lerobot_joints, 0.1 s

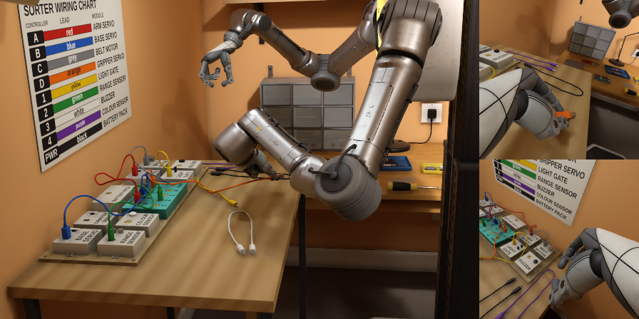R joints 29 47 -10 122 65 -85 34, 599 -244 242, -12 32 -94, 94 34 0, 10, tips 17 32 122, 18 70 123, 7 47 80, -11 43 71. L joints 16 39 -35 122 84 -67 9, 399 61 55, -58 -40 -71, -56 83 0, 0, tips 17 -40 133, 17 -65 135, 7 -48 71, -11 -45 62. Torso joints 760. Base. Camera 216 1546 545, 17 -94 -28, -99 -17 -4
{"right_j1.pos": 29.2, "right_j2.pos": 47.1, "right_j3.pos": -10.0, "right_j4.pos": 122.0, "right_j5.pos": 65.4, "right_j6.pos": -85.1, "right_j7.pos": 33.9, "right_grip.pos": 10, "right_thumb_x.pos": 16.6, "right_thumb_y.pos": 31.9, "right_thumb_z.pos": 122.4, "right_index_x.pos": 17.9, "right_index_y.pos": 69.9, "right_index_z.pos": 123.5, "right_middle_x.pos": 6.7, "right_middle_y.pos": 46.6, "right_middle_z.pos": 79.6, "right_ring_x.pos": -10.8, "right_ring_y.pos": 43.4, "right_ring_z.pos": 71.0, "left_j1.pos": 16.4, "left_j2.pos": 39.3, "left_j3.pos": -34.9, "left_j4.pos": 121.5, "left_j5.pos": 84.0, "left_j6.pos": -66.7, "left_j7.pos": 9.2, "left_grip.pos": 0, "left_thumb_x.pos": 16.9, "left_thumb_y.pos": -39.9, "left_thumb_z.pos": 133.2, "left_index_x.pos": 17.0, "left_index_y.pos": -64.9, "left_index_z.pos": 135.0, "left_middle_x.pos": 7.3, "left_middle_y.pos": -47.9, "left_middle_z.pos": 70.7, "left_ring_x.pos": -10.6, "left_ring_y.pos": -44.7, "left_ring_z.pos": 61.8, "t1.pos": 760.2, "forward.pos": 0.0, "left.pos": 0.0, "turn_left.pos": 0.0}

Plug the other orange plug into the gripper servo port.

{"right_j1.pos": 29.2, "right_j2.pos": 47.1, "right_j3.pos": -10.0, "right_j4.pos": 122.0, "right_j5.pos": 65.4, "right_j6.pos": -85.1, "right_j7.pos": 33.9, "right_grip.pos": 10, "right_thumb_x.pos": 16.9, "right_thumb_y.pos": 32.1, "right_thumb_z.pos": 122.3, "right_index_x.pos": 17.7, "right_index_y.pos": 69.8, "right_index_z.pos": 122.9, "right_middle_x.pos": 6.7, "right_middle_y.pos": 46.8, "right_middle_z.pos": 79.9, "right_ring_x.pos": -10.8, "right_ring_y.pos": 43.6, "right_ring_z.pos": 70.8, "left_j1.pos": 16.3, "left_j2.pos": 39.4, "left_j3.pos": -34.8, "left_j4.pos": 121.5, "left_j5.pos": 84.2, "left_j6.pos": -66.8, "left_j7.pos": 9.2, "left_grip.pos": 0, "left_thumb_x.pos": 21.8, "left_thumb_y.pos": -79.5, "left_thumb_z.pos": 111.3, "left_index_x.pos": 25.9, "left_index_y.pos": -23.6, "left_index_z.pos": 110.0, "left_middle_x.pos": 7.3, "left_middle_y.pos": -48.9, "left_middle_z.pos": 67.7, "left_ring_x.pos": -10.6, "left_ring_y.pos": -45.5, "left_ring_z.pos": 60.5, "t1.pos": 760.2, "forward.pos": 0.0, "left.pos": 0.0, "turn_left.pos": 0.0}
